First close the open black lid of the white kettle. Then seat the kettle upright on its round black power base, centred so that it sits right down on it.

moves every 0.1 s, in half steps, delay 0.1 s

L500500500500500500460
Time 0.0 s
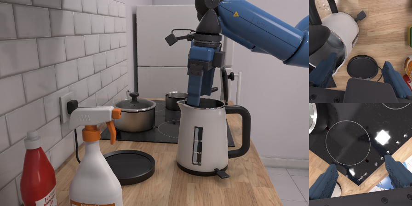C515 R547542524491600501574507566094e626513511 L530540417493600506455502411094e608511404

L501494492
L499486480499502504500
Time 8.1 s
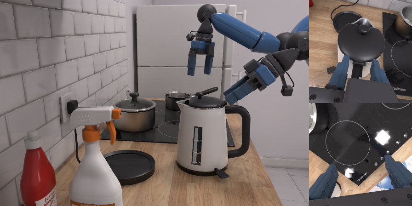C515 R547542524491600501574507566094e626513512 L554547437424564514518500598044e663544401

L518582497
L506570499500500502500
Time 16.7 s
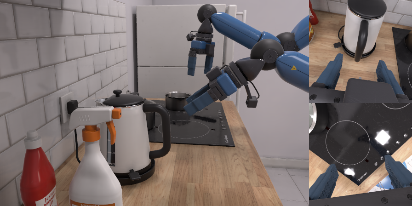C515 R547542524491600501574507566094e626513511 L524547423422560516519500598070e643539400

L504498499
hold
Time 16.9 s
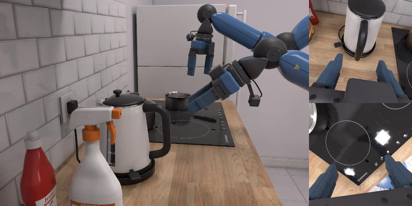C515 R547542524491600501574507566094e626513511 L525547423422560516519500598070e645539400

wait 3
L500500500
L498502500
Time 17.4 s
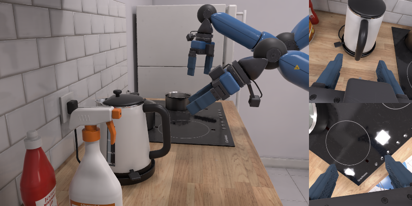C515 R547542524491600501574507566094e626513511 L525547423422560516519500598070e645539400

hold
hold
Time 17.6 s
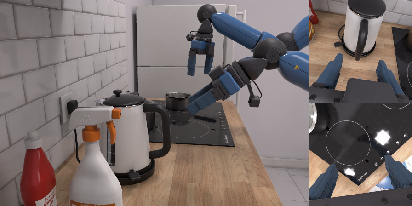C515 R547542524491600501574507566094e626513511 L525547423422560516519500598070e645539400

hold
hold
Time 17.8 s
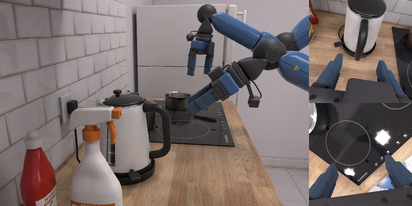C515 R547542524491600501574507566094e626513511 L524547423422560516519500598070e644539400

hold
hold
